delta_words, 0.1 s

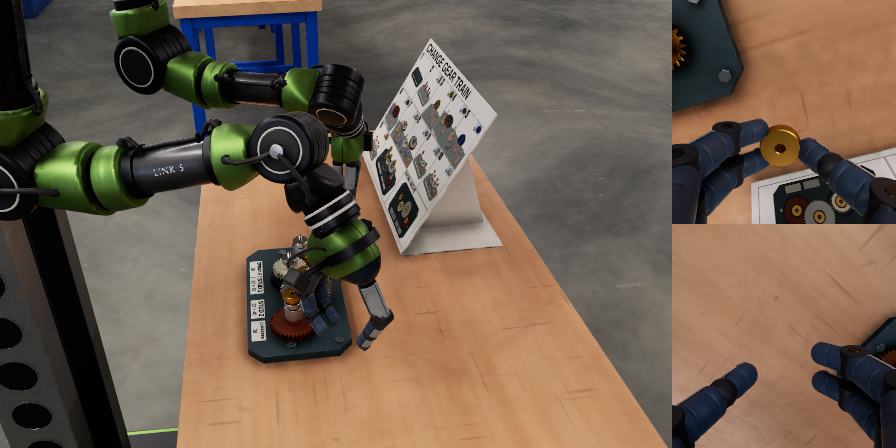R 0 538 614, 0 100 0, -79 0 61, 38, tips 0 -28 145, 12 27 146, -12 27 147. L 10 608 1048, 0 100 0, 24 0 97, 18, tips 0 17 144, 12 -19 147, -12 -17 146. Base. Camera 698, -1 53 85, 100 2 0

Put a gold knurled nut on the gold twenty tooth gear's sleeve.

R right 0 open 1t500500500i500500500m500500500 L left 15 up 15 near 18 cw 1 close 15t500489496i500510497m500509497
